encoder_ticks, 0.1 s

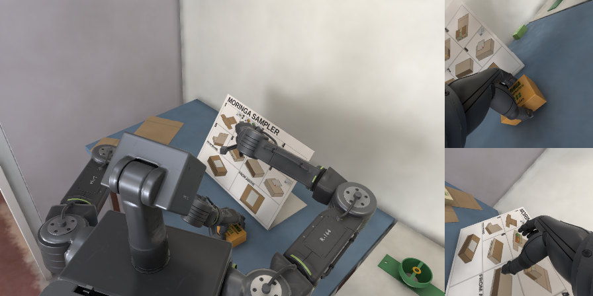R joints 95 34 -86 104 43 -59 60, 617 -32 1026, 41 11 -90, 84 35 42, 74, tips 13 -4 104, 17 83 105, 4 82 105, -10 83 102, -24 83 88. L joints 82 22 -104 123 30 -64 77, 413 -74 824, 10 -9 -99, -76 63 -14, 52, tips 14 -8 105, 17 -73 106, 3 -73 105, -10 -74 102, -23 -75 92. Torso joints 630. Base. Camera -271 -209 1709, 76 20 -62, 29 -96 4
3133,2437,1065,3229,2537,1379,2735,74,13,-4,104,17,83,105,4,82,105,-10,83,102,-24,83,88,2984,2298,869,3443,2392,1320,2930,52,14,-8,105,17,-73,106,3,-73,105,-10,-74,102,-23,-75,92,630,0,0,2048

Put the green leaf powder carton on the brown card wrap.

3127,2555,1098,3310,2587,1445,2706,74,13,-5,104,17,82,105,4,82,105,-10,83,102,-24,83,88,3016,2302,896,3463,2441,1302,2921,38,13,-37,99,17,-59,105,3,-66,104,-10,-71,102,-23,-75,91,630,0,0,2048
